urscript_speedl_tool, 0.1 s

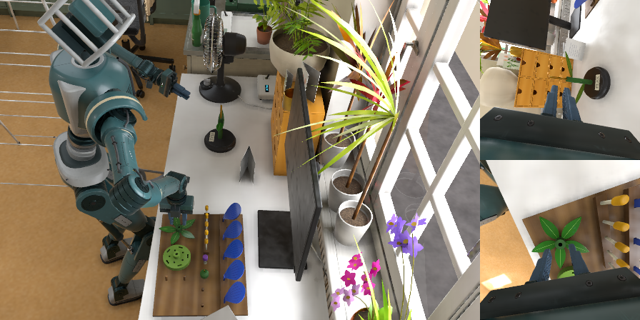R -147 1310 974, 0 100 0, 100 0 -4, 34. L -158 1165 1511, 84 24 -48, -21 97 12, 11. Base. Camera 2111, 4 71 70, 100 -6 0

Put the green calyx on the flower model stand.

speedl(in_tool([-0.001, -0.006, 0.047, 0.00, 0.00, 0.00]), a=5) # right
rq_move(176) # right
speedl(in_tool([0.000, 0.000, 0.000, 0.00, 0.00, 0.00]), a=5) # left
rq_move(229) # left
set_base([0.000, 0.000, 0.00])
